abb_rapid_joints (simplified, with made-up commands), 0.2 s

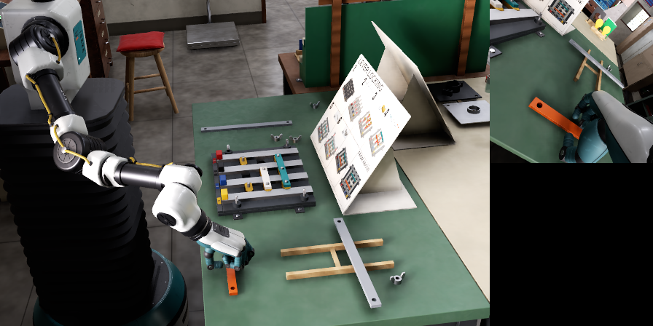R joints 35 46 54 59 -64 -37, 518 -596 4, 0 0 -100, 99 13 0, 15, tips 17 26 106, 17 69 108, 6 44 74, -10 40 66, -21 39 60. Torso joints 327. Base. Camera 622 -1603 877, -5 86 -51, 100 2 -5
MoveAbsJ [35.3,46.3,54.0,58.6,-64.4,-36.8], v10, fine, tool0;
g_MoveTo 15.4;
Set_thumb [17.2,25.7,106.1];
Set_index [17.2,68.6,107.6];
Set_middle [6.5,43.6,74.2];
Set_ring [-9.8,39.9,66.0];
Set_little [-21.0,38.7,59.8];
Set_torso [327.3];
Set_base [0.0,0.0,0.0];

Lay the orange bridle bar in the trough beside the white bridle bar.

MoveAbsJ [36.0,45.6,52.0,58.3,-63.4,-38.3], v50, fine, tool0;
g_MoveTo 16.0;
Set_thumb [17.2,25.7,106.2];
Set_index [17.4,68.9,107.4];
Set_middle [6.5,43.6,74.3];
Set_ring [-9.8,39.9,65.8];
Set_little [-20.7,38.6,59.9];
